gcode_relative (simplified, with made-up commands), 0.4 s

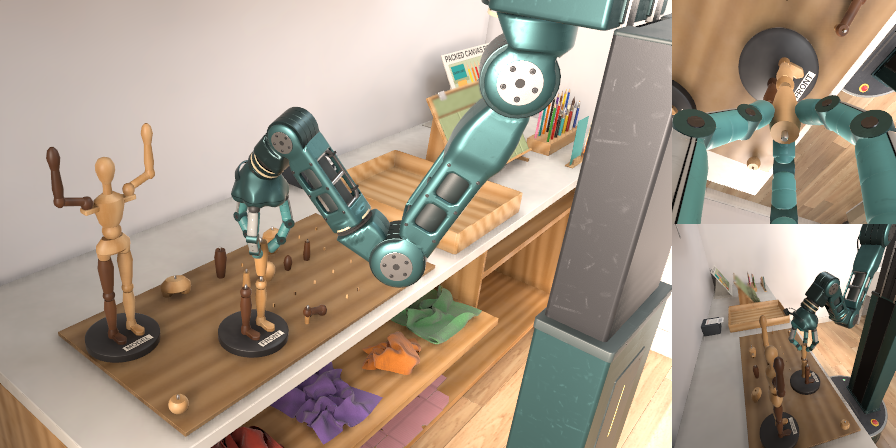R 427 167 199, 0 0 -100, -100 -4 0, 19, tips 0 -17 152, 16 9 152, -15 9 152. Base. Camera -341 872 785, 57 -68 -46, -74 -67 6

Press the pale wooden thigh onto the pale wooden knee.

G91 G1 X-0.3 Y0.2 Z-9.8 A0.0 B0.0 C0.0 S4.3
